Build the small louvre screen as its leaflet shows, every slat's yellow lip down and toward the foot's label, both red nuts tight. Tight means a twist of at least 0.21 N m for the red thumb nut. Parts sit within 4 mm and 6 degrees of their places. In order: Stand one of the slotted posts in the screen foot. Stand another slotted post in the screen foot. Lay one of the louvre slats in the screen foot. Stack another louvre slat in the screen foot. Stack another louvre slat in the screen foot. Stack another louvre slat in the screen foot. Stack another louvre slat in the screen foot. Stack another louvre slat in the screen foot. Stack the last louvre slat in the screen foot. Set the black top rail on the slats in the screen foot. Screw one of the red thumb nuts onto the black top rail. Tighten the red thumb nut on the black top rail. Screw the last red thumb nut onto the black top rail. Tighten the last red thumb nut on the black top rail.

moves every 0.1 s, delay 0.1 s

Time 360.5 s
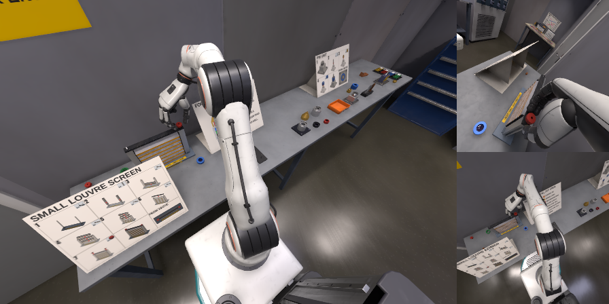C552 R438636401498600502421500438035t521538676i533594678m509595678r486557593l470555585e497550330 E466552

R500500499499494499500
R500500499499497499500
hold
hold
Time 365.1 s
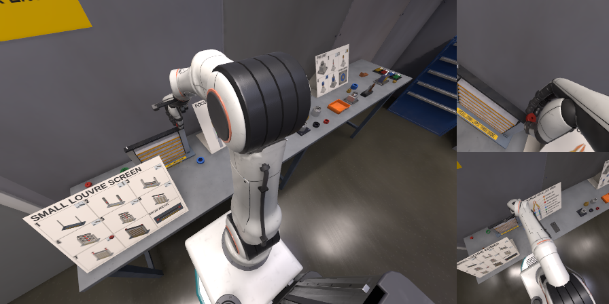C552 R439637401500600500443500582018t521549676i534585678m509590678r486561579l469559572e507533293 E466552

R500499500501517499500
R501499500500518499500
R501499500500519499500
R501500500500521499500t502514495i498492497m499491497
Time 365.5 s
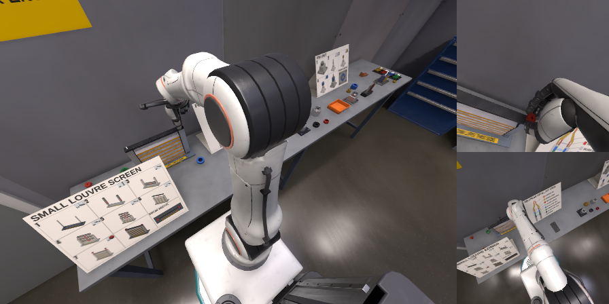C552 R438637401500600500467500594018t521549676i534585678m509590678r486561579l469559572e507533291 E466552

R501500500500524499500
R502499500500526499500
R502499500501526499500
R502499500501527499500
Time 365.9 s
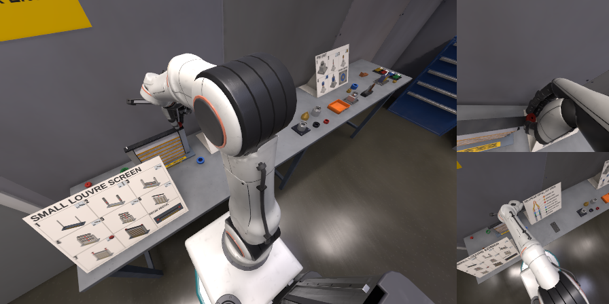C552 R439637401500600500509500600018t523548676i533585678m509590678r486561579l469559572e502534293 E466552

R502499500500527499500
R501499500500526499500
R501499500499527499500
R502499500499527499500
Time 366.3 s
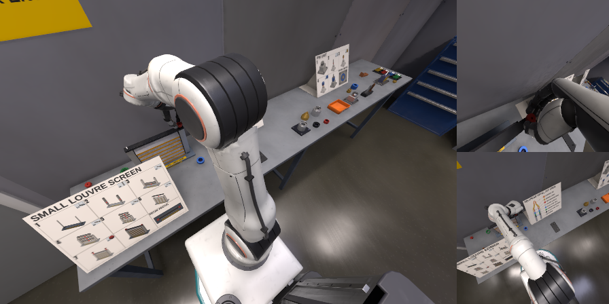C552 R439637401500600501544499590018t523548676i533585678m509589678r486561579l469559572e497536298 E466552

R502499500499526499500t499515496
R502499499499522499500
R503499499499518500500
R503499499500513500500
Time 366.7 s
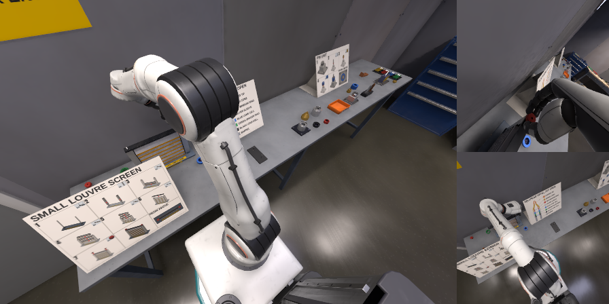C552 R439636401500600500576500565018t522548676i533585677m509589678r486561579l469559572e487541306 E466552

R503500499499507499500
R503500499499504499500
hold
hold
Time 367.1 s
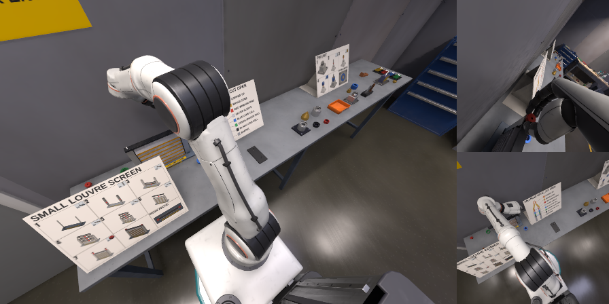C552 R439637401501600500581499559018t522548676i533585677m509589678r486561579l469559572e485542308 E466552

Rt499510497i499495499m500496498
Rt500502500i500499500m500499500
Rt500499500i500501500m500501500
Rt500499500i500501500m500501500
R502500499t499499500i500502500m500502500
Rt499498500i500502500m500503500
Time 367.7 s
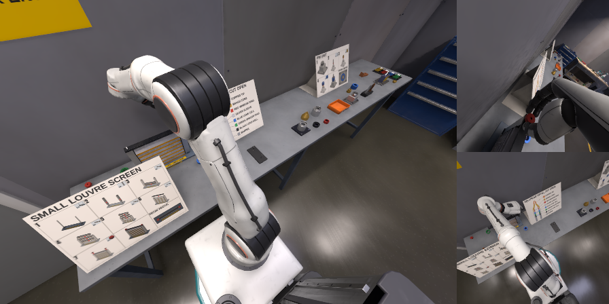C552 R439636401501600500581499559023t523545677i534587678m509591678r486561579l469559572e485542308 E466552

Rt499494500i500506500m500505500r500499502l500499502
Rt499493499i500506500m500503500r500500505l501496504
Rt499496500m500501500r500498505l501499506
Rr500497509l501499504
